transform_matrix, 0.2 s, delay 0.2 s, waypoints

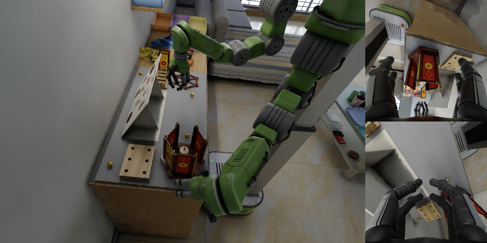R 473 -44 1052, 1 1 -100, -86 50 0, 13, tips 19 -15 147, 18 15 147, -18 15 147, -18 -15 147. L 383 436 1005, 11 -49 -87, 97 23 0, 126, tips 18 74 147, 18 -74 147, -18 -74 147, -18 74 147. Base. Camera 475 736 1645, -4 -68 -74, -100 -3 8
right matrix: -0.505 -0.863 0.011 0.473 -0.863 0.505 0.010 -0.044 -0.014 -0.004 -1.000 1.052; gripper: 0.013; thumb: 0.019 -0.015 0.147; index: 0.018 0.015 0.147; middle: -0.018 0.015 0.147; ring: -0.018 -0.015 0.147
left matrix: -0.202 0.973 0.113 0.383 0.843 0.231 -0.485 0.436 -0.498 -0.003 -0.867 1.005; gripper: 0.126; thumb: 0.018 0.074 0.147; index: 0.018 -0.074 0.147; middle: -0.018 -0.074 0.147; ring: -0.018 0.074 0.147
base: 0.000 0.000 0.000

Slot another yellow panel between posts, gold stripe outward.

right matrix: -0.725 -0.689 0.001 0.473 -0.689 0.725 0.001 -0.121 -0.002 0.000 -1.000 1.044; gripper: 0.014; middle: -0.018 0.016 0.147; ring: -0.018 -0.015 0.146
left matrix: -0.202 0.973 0.112 0.383 0.844 0.231 -0.484 0.436 -0.497 -0.003 -0.868 1.005
base: 0.000 0.001 0.000
